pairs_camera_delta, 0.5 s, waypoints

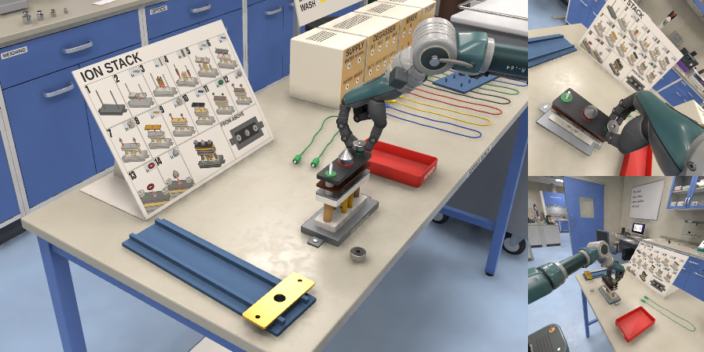R 175 -63 1093, -1 87 50, -85 -27 45, 18, tips 15 28 124, 23 62 125, 6 60 125, -10 43 56, -22 42 51. Base. Camera 636, 0 -87 -50

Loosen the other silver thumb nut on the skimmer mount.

position x=+0 y=+1 z=-1 rotation rx=-0.6 ry=+14.5 rz=+8.3 grip=+7 thumb thumb_x=+1 thumb_y=-3 thumb_z=+0 index index_x=+0 index_y=+5 index_z=+0 middle middle_x=+1 middle_y=+3 middle_z=+0 ring ring_x=+0 ring_y=+0 ring_z=+0 little little_x=+0 little_y=+0 little_z=+0 | base forward=+0 left=+0 turn_left=+0.0
